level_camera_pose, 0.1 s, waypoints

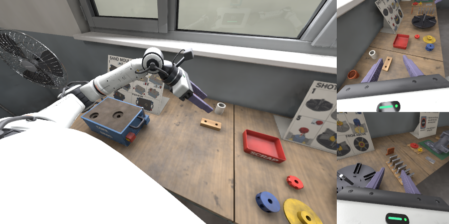R 798 350 -150, 70 59 40, 50 0 -87, 60. L 152 296 351, 77 64 1, 2 -1 -100, 74. Base. Head 35 45. Camera 518, 0 71 71, 100 0 0
R699588213570559540550500413060 L538574338577564501502499400074 B500500500 E500500

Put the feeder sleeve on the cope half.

R699588213570558541551499414060 L550582352576564510513499401074 E499500
